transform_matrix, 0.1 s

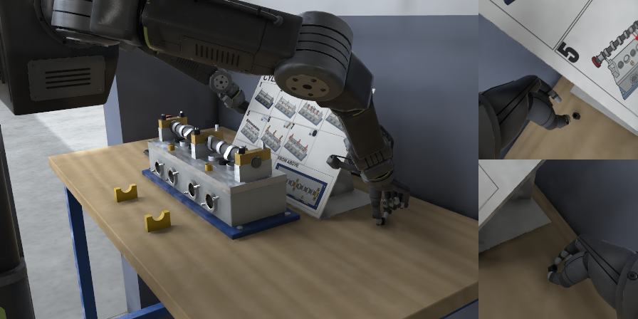R 608 -265 14, 0 0 -100, 97 24 0, 9, tips 13 24 104, 13 55 105, 6 36 63, -8 34 55, -18 33 49. L 652 278 66, 0 0 -100, -94 34 0, 16, tips 13 -19 104, 13 -60 106, 6 -36 62, -9 -34 55, -18 -33 50. Base. Camera -124 -907 442, 50 82 -30, 85 -53 -3
right matrix: -0.235 0.972 -0.002 0.608 0.972 0.235 0.003 -0.265 0.004 -0.001 -1.000 0.014; gripper: 0.009; thumb: 0.013 0.024 0.104; index: 0.013 0.055 0.105; middle: 0.006 0.036 0.063; ring: -0.008 0.034 0.055; little: -0.018 0.033 0.049
left matrix: -0.338 -0.941 0.001 0.652 -0.941 0.338 0.000 0.278 -0.001 -0.001 -1.000 0.066; gripper: 0.016; thumb: 0.013 -0.019 0.104; index: 0.013 -0.060 0.106; middle: 0.006 -0.036 0.062; ring: -0.009 -0.034 0.055; little: -0.018 -0.033 0.050
base: 0.000 0.000 0.000

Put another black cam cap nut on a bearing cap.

right matrix: -0.235 0.972 -0.001 0.608 0.972 0.235 0.003 -0.265 0.004 0.000 -1.000 0.014; gripper: 0.005; thumb: 0.013 0.027 0.104; index: 0.013 0.051 0.105; middle: 0.006 0.037 0.063; ring: -0.008 0.034 0.056
left matrix: -0.338 -0.941 0.001 0.652 -0.941 0.338 0.001 0.278 -0.001 0.000 -1.000 0.066; gripper: 0.017; middle: 0.005 -0.036 0.063; ring: -0.009 -0.034 0.056; little: -0.018 -0.033 0.049
